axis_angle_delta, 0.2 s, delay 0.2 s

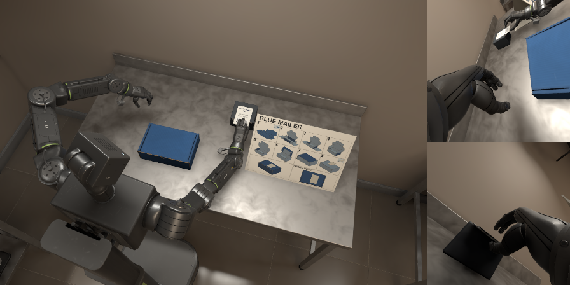R 712 -234 81, 90 9 -44, 43 4 90, 27, tips 13 20 104, 20 59 105, 5 60 105, -8 34 55, -17 33 50. L 589 217 177, 0 0 -100, -64 76 0, 36, tips 13 -15 105, 17 -63 105, 3 -64 105, -10 -64 102, -23 -66 92. Base. Camera -162 -439 1444, 46 19 -87, 37 -93 0

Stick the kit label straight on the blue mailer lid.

right position: 0.7 0.0 0.0; rotation: -0.31 0.87 0.39 0.1; gripper: 3.0; thumb: 0.0 -0.2 0.1; index: 0.0 0.1 0.0; middle: 0.0 0.0 0.1; ring: 0.0 0.0 0.0; little: 0.0 0.0 0.0
left position: 0.0 0.0 0.0; gripper: 3.6; thumb: 0.0 0.1 0.0; index: 0.0 0.0 0.0; middle: 0.0 0.0 0.0; ring: 0.0 0.0 0.0; little: 0.0 0.0 0.0
base: 0.0 0.0 0.0
